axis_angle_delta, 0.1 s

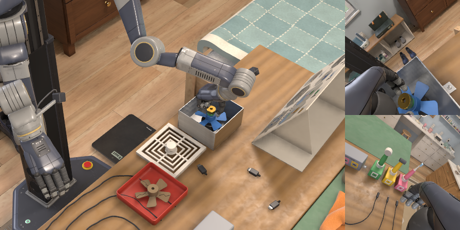R 386 -356 303, 0 0 -100, 96 -29 0, 62, tips 14 8 125, 21 85 125, 4 86 125, -12 86 122, -28 88 109. L 469 266 87, 0 0 -100, 99 -14 0, 39, tips 15 -20 124, 23 -74 126, 6 -73 125, -10 -40 66, -22 -39 60. Base. Camera 1098 -906 1465, -38 57 -73, 82 58 2

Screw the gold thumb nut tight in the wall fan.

right position: 0.0 0.0 0.0; gripper: 6.2; thumb: 0.0 0.0 0.0; index: 0.0 0.0 0.0; middle: 0.0 0.0 0.0; ring: 0.0 0.0 0.0
left position: 0.0 0.1 0.0; gripper: 3.6; thumb: 0.0 -0.3 0.0; index: 0.0 0.3 -0.1; middle: 0.0 0.2 0.0; ring: 0.0 0.0 0.0; little: 0.0 0.0 0.0
base: 0.0 0.0 0.0
